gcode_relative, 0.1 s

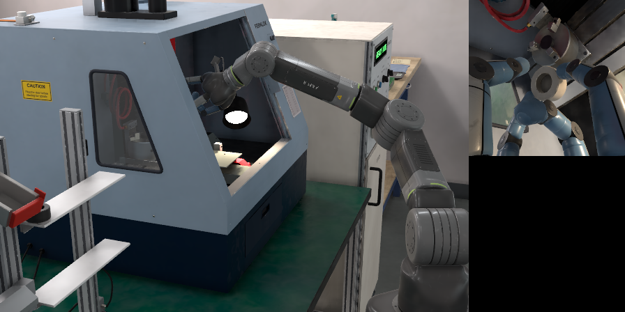R 346 -612 427, 59 -56 -58, -42 40 -81, 1, tips 0 -37 147, 26 0 149, 0 -21 94, -26 0 149. Camera 890 950 849, -38 -87 -32, -92 40 -1

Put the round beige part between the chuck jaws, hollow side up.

G91 G1 X4.1 Y-3.5 Z-0.9 A0.0 B0.0 C0.0 S0.1
